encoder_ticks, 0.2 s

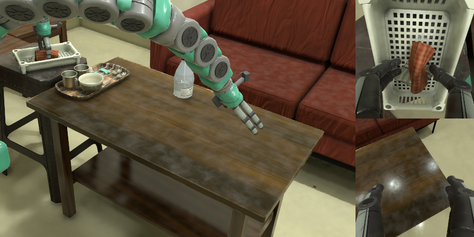R joints 10 14 29 19 124 -7 -82, 668 -666 200, 52 -26 -82, -44 -90 0, 126, tips 0 -75 146, 12 74 146, -12 74 147. L joints 22 29 -9 3 1 27 57, 825 335 67, 0 0 -100, -48 -87 0, 58, tips 0 39 146, 12 -36 147, -12 -36 147. Camera -344 -1029 859, 73 42 -54, 53 -85 6
2165,2209,2377,2269,3463,1972,1117,126,0,-75,146,12,74,146,-12,74,147,2297,2379,1946,2079,2058,2357,2695,58,0,39,146,12,-36,147,-12,-36,147

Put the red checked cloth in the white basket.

2165,2209,2377,2269,3463,1972,1117,126,0,-76,146,12,74,146,-12,74,146,2296,2378,1947,2080,2059,2358,2695,59,0,39,146,12,-37,147,-12,-37,147
